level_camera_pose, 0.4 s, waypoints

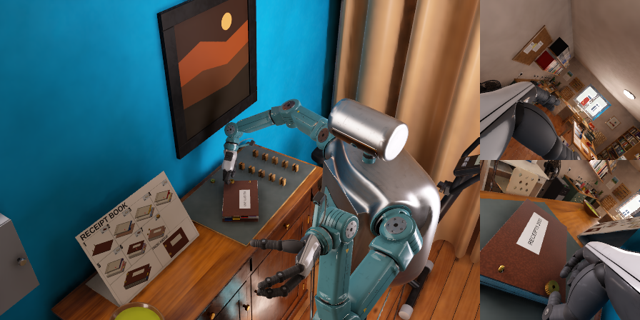R -82 1282 1603, -1 100 0, -34 -1 -94, 16, tips 17 25 107, 17 69 108, 6 44 75. L 17 728 636, -99 0 -11, -11 0 99, 96, tips 15 12 123, 21 -106 124, 4 -106 125. Base. Camera 1339, -2 59 81, 100 3 0
R479820651499600500466499406016t500500500i500500500m500500500 L504682409401500489489500599096t500500500i500500500m500500500 B500500500

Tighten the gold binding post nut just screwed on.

R480820650500600500509500400016i500501500
